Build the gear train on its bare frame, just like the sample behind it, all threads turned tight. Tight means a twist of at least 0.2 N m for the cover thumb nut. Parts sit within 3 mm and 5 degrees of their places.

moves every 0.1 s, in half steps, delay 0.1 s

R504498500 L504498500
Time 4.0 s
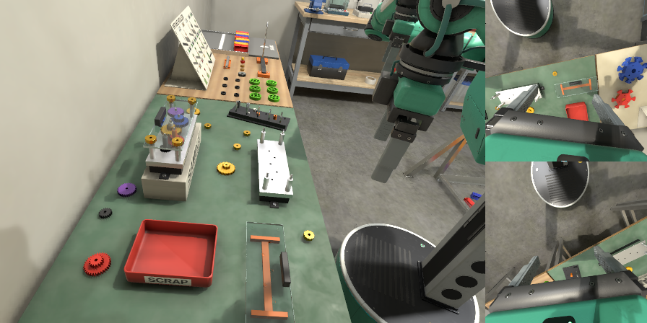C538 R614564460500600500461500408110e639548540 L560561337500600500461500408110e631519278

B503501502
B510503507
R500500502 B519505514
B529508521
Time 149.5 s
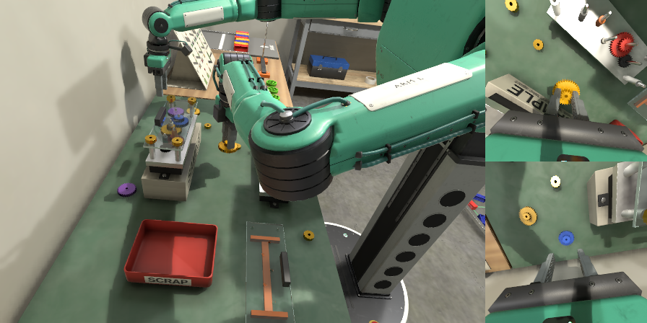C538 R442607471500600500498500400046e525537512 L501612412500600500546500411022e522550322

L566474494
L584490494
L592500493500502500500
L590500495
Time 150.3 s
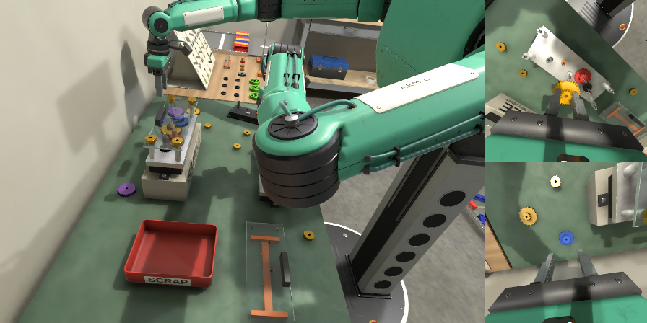C538 R442607471499600500498500400046e525537512 L530606411499600500546500411022e523551319

L508526500
L504522500
L502512500
hold
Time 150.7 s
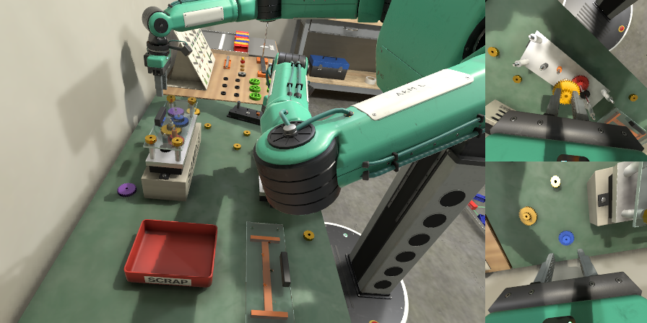C538 R442607471500600500498500400046e525537512 L532611411500600500546500411022e524555319

hold
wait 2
L504498502
L508498504500502500500
L508498504
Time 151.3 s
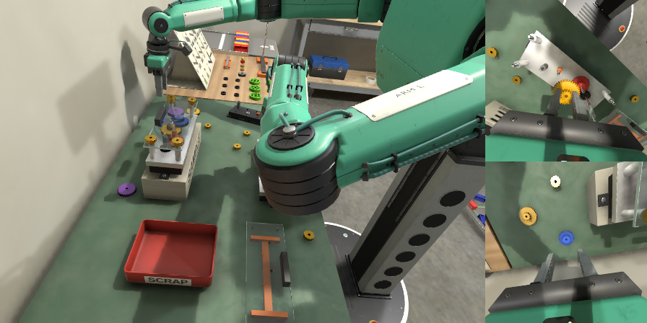C538 R442607471500600500498500400046e525537512 L533612411500600500546500411022e524555319

L508498504
hold
hold
L502502498
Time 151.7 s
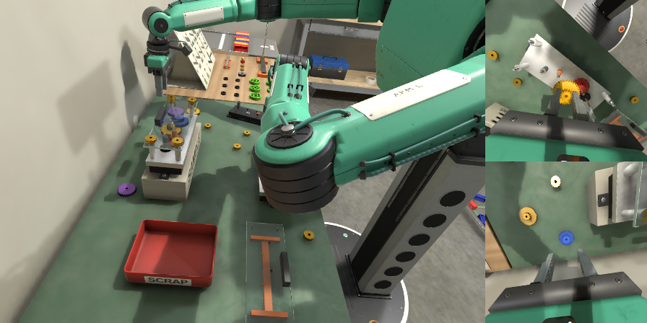C538 R442607471499600500498500400046e525537512 L534612412500600500545500411022e524555320

L502506500
L502510500
L502510500
L502508500
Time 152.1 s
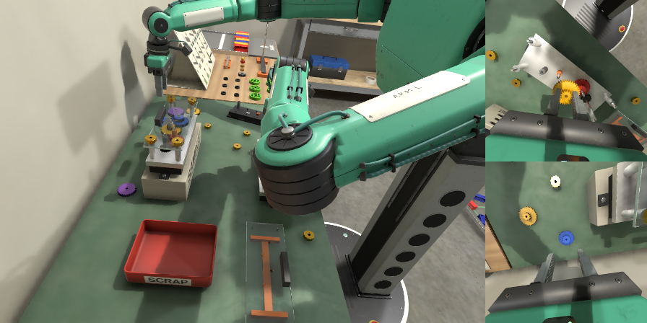C538 R442607471500600500498500400046e525537512 L534614412500600500545500411022e524556320

L502508500
L504508498
L504508498
L502510498
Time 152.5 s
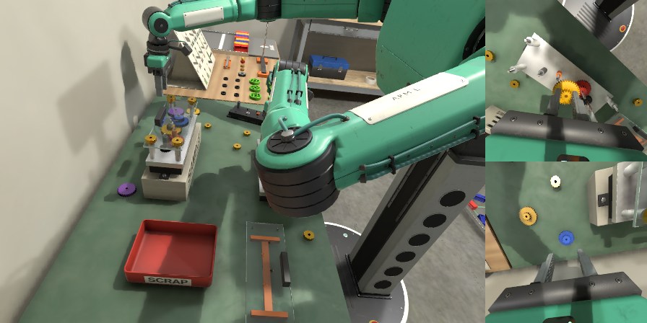C538 R442607471500600500498500400046e525537512 L534616412500600500545500411022e525557320

L502510500
L502506500
hold
hold
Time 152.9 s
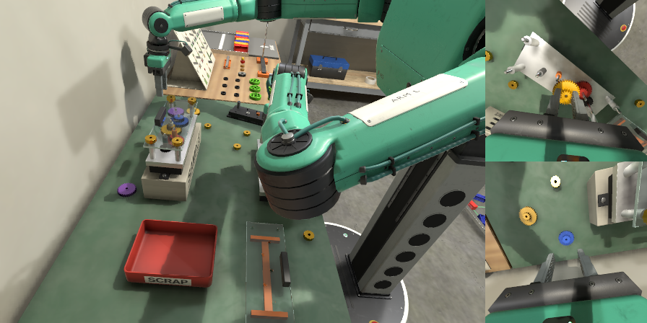C538 R442607471499600500498500400046e525537512 L534617412500600500545500411022e525558320

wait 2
L502502500
L502506500
L502510500
L502512500
L502512500
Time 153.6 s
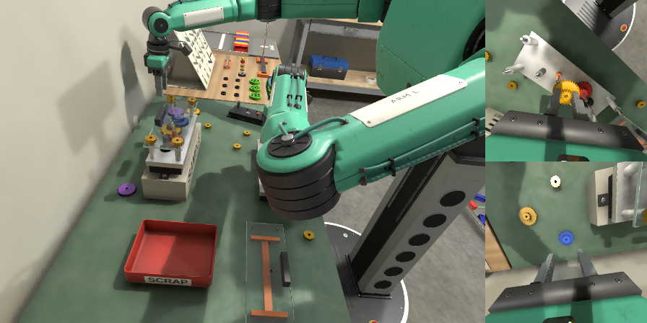C538 R442607471499600500498500400046e525537512 L534618412500600500545500411022e526559320

L502512502
L502510502
L502508500
L502506500
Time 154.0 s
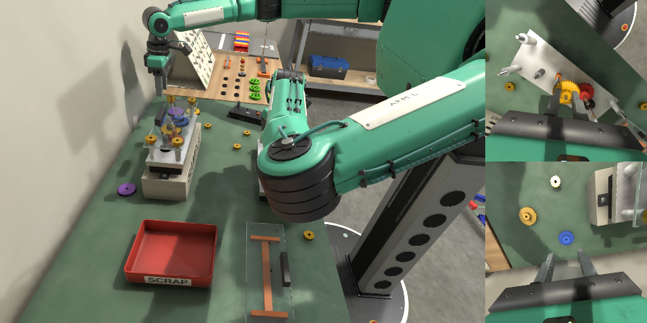C538 R442607471500600500498500400046e525537512 L533621412500600499545500411022e526560321

L504506500
hold
hold
hold
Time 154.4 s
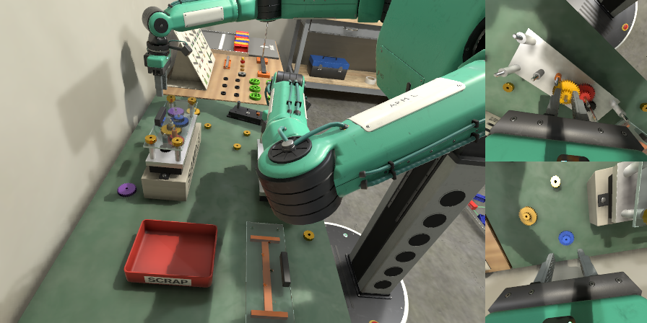C538 R442607471500600500498500400046e525537512 L533623412500600500545500411022e526561320

hold
hold
L504498500500500500515
L504498500500500500508
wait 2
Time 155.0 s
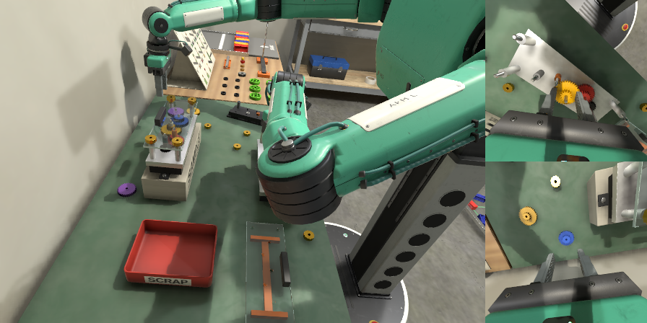C538 R442607471499600500498500400046e525537512 L534623412500600500545500411037e526561321

hold
hold
hold
hold
L502484500e494486500
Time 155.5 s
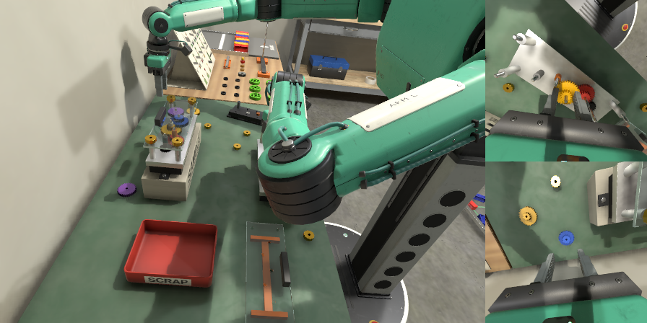C538 R442607471500600500498500400046e525537512 L534622412500600500545500411030e526561320

L502466502
L500446502
L498436498
L490430492500504500500
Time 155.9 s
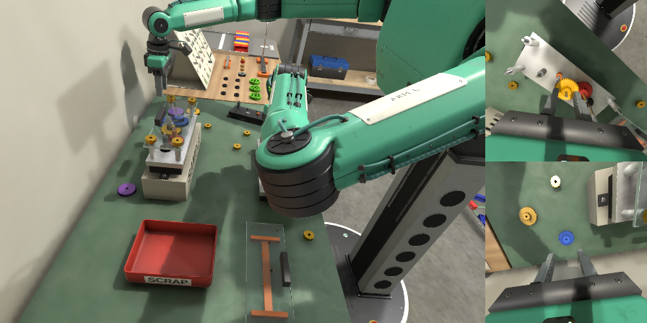C538 R442607471500600500498500400046e525537512 L534616413500600500545500411030e525557321

L478432485500508498504
L455442473500518498500
L437454464500526500504e499452460
L429462456500530500500e503452456
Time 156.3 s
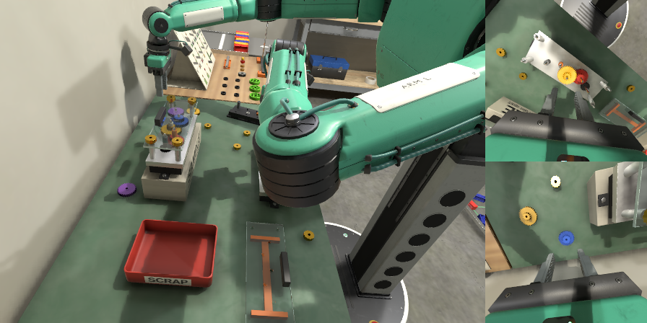C538 R442607471499600500498500400046e525537512 L528603410500600500538500408034e523549317

L429464454500532500503
L429466454500532500500
L427468454500532500503
L425466456500532500500
